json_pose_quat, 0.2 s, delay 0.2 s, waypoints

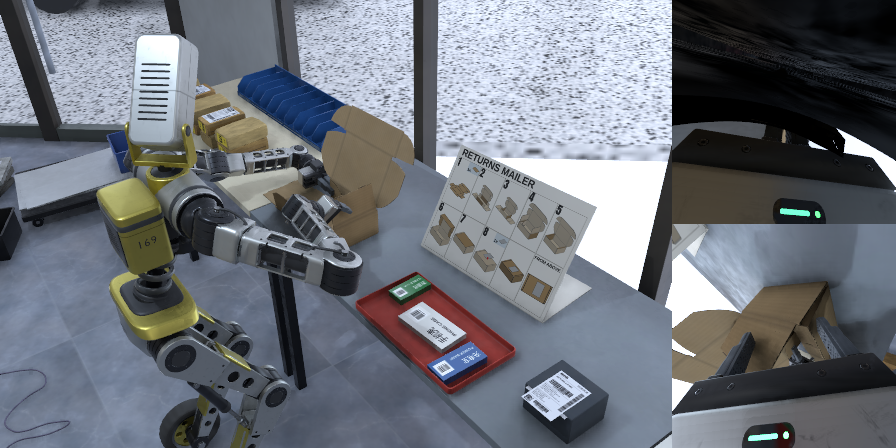R 428 -109 899, 69 31 -65, -72 23 -65, 87. L 559 110 845, 1 -99 -15, 100 1 -3, 6. Base. Camera -350 -1436 1948, 42 71 -57, 83 -55 -7
{"right": {"position": [0.428, -0.109, 0.899], "rotation": [0.397, -0.606, 0.677, -0.126], "gripper": 0.087}, "left": {"position": [0.559, 0.110, 0.845], "rotation": [0.454, 0.527, 0.547, -0.465], "gripper": 0.006}, "base": [0.000, 0.000, 0.000]}

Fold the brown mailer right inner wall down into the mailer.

{"right": {"position": [0.430, -0.098, 0.897], "rotation": [0.397, -0.698, 0.587, -0.104], "gripper": 0.077}, "left": {"position": [0.558, 0.110, 0.845], "rotation": [0.447, 0.531, 0.547, -0.468]}}
